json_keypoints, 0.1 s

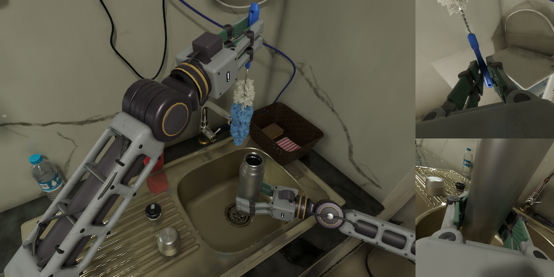R 516 350 90, 14 98 -16, 99 -14 1, 64. L 524 399 559, 89 -43 17, 43 90 -1, 18. Camera 56 362 737, 71 17 -69, 24 -97 1
{"right": {"points": [498.7, 232.3, 108.9, 473.9, 355.6, 89.6, 557.4, 343.7, 90.5]}, "left": {"points": [417.9, 450.0, 538.4, 532.8, 416.0, 558.8, 516.2, 381.6, 559.2]}}

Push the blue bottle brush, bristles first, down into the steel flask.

{"right": {"points": [499.2, 232.3, 111.2, 480.7, 354.7, 92.3, 551.6, 344.6, 93.1]}, "left": {"points": [416.1, 427.8, 534.5, 521.5, 373.5, 555.9, 510.6, 356.3, 556.1]}}
